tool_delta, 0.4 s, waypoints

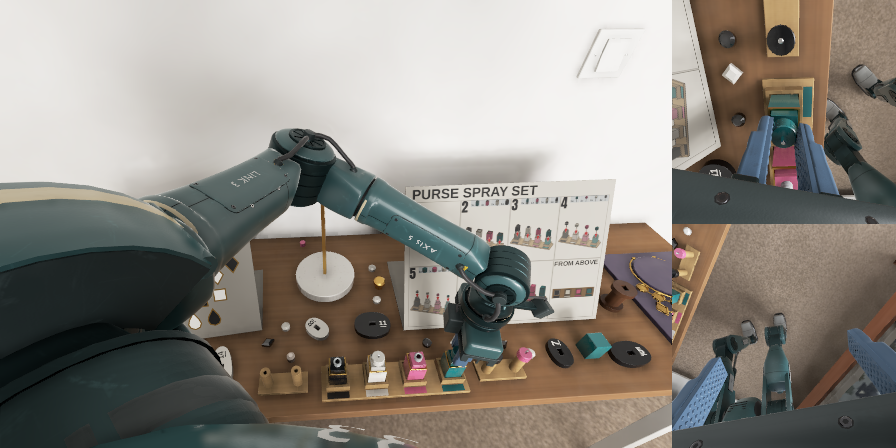R 410 211 10, 0 100 0, 74 0 -67, 110. L 213 534 266, 0 100 1, -20 1 -98, 21. Base. Head 42 42. Camera 624, 0 67 74, 100 0 0

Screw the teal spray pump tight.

R500500500 L500500500500500500511 B500500500 E500500
